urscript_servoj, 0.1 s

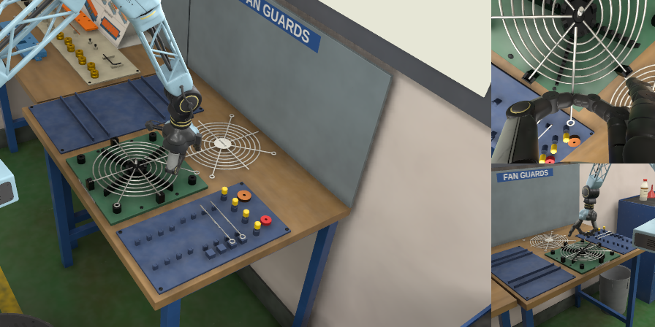R joints 17 43 8 113 2 23 -46, 662 -83 78, 4 10 -99, 83 54 9, 0, tips 0 -11 158, 30 101 173, 0 7 160, -30 104 172. Torso joints 637. Camera -142 -1101 1164, 57 53 -63, 74 -67 11
servoj([0.2892, 0.7524, 0.1323, 1.9719, 0.0315, 0.3964, -0.8038])
rq_move(255)
set_thumb([0.000, -0.011, 0.158])
set_index([0.030, 0.101, 0.173])
set_middle([0.000, 0.007, 0.160])
set_ring([-0.030, 0.104, 0.172])
set_torso([0.637])

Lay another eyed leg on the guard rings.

servoj([0.2697, 0.7893, 0.1513, 1.9520, 0.0214, 0.3902, -0.8323])
set_thumb([0.000, 0.000, 0.150])
set_index([0.030, 0.098, 0.175])
set_middle([0.000, -0.013, 0.146])
set_ring([-0.030, 0.100, 0.174])
